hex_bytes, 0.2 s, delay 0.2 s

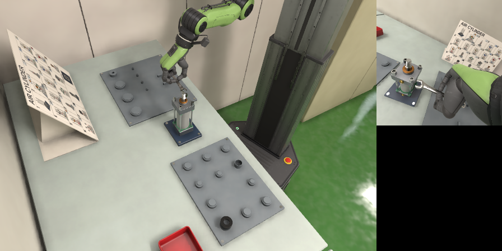R -20 736 814, 17 98 -7, -91 13 -39, 0, tips 18 36 106, 19 55 107, 7 44 64, -10 42 57. Base. Camera 881, 2 77 64, 100 -3 0

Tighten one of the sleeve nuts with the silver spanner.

80683F7DC82476372CFF7800800800800800800800800800800800800800800800
